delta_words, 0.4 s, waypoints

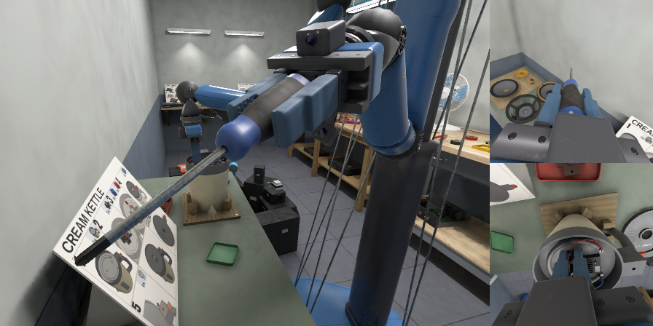R -167 300 854, 7 100 -1, -28 3 96, 11. L 15 38 199, -63 31 -71, -75 0 67, 33. Base. Camera 507, 0 35 94, 100 -1 0

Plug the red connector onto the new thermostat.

R up 5 close 11 L right 0 tipaway 0 close 33 B500500500
